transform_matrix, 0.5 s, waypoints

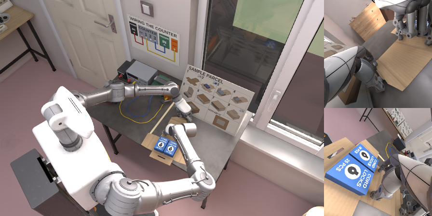R 540 70 17, 16 8 -98, -38 92 1, 46, tips 12 8 133, 16 94 135, 7 48 80, -10 43 71. L 682 120 7, 1 -10 -99, -13 99 -10, 23, tips 15 -24 122, 17 -79 123, 6 -47 80, -11 -44 71. Base. Camera 51 -558 1463, 33 47 -82, 79 -62 -4
right matrix: -0.908 -0.385 0.163 0.540 -0.376 0.923 0.082 0.070 -0.182 0.013 -0.983 0.017; gripper: 0.046; thumb: 0.012 0.008 0.133; index: 0.016 0.094 0.135; middle: 0.007 0.048 0.080; ring: -0.010 0.043 0.071
left matrix: -0.991 -0.130 0.012 0.682 -0.131 0.986 -0.103 0.120 0.002 -0.104 -0.995 0.007; gripper: 0.023; thumb: 0.015 -0.024 0.122; index: 0.017 -0.079 0.123; middle: 0.006 -0.047 0.080; ring: -0.011 -0.044 0.071
base: 0.000 0.000 0.000

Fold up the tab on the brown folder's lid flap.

right matrix: -0.909 -0.389 0.151 0.539 -0.379 0.921 0.091 0.068 -0.175 0.025 -0.984 0.007; gripper: 0.032; thumb: 0.013 0.013 0.134; index: 0.018 0.091 0.135; middle: 0.007 0.047 0.080
left matrix: -0.987 -0.162 0.005 0.683 -0.162 0.987 -0.004 0.121 -0.004 -0.005 -1.000 0.003; gripper: 0.024; thumb: 0.015 -0.023 0.123; index: 0.016 -0.078 0.124
